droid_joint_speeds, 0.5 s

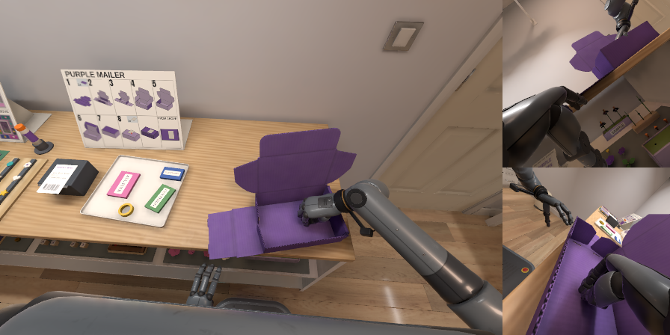R joints 1 46 -28 114 73 -64 -58, 405 -160 838, 1 6 -100, 7 100 6, 0, tips 15 46 122, 24 51 125, 6 51 124, -13 52 121. L joints -48 25 -46 98 39 50 -39, 207 130 759, 70 -9 -71, -70 8 -71, 96, tips 17 13 122, 29 -106 123, 6 -107 124, -18 -107 121. Torso joints 759. Base. Camera 121 6 1505, 59 4 -81, 8 -100 0

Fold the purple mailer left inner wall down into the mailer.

[0.00, 0.00, 0.00, 0.00, 0.00, 0.00, 0.00, 1.00, 0.000, 0.000, 0.000, 0.000, 0.000, 0.000, 0.000, 0.000, 0.000, 0.000, 0.000, 0.000, 0.05, -0.08, -0.01, -0.12, 0.01, 0.09, 0.01, 0.00, 0.000, 0.000, 0.000, 0.000, 0.000, 0.000, 0.000, 0.000, 0.000, 0.000, 0.000, 0.000, 0.000, 0.000, 0.000, 0.000]
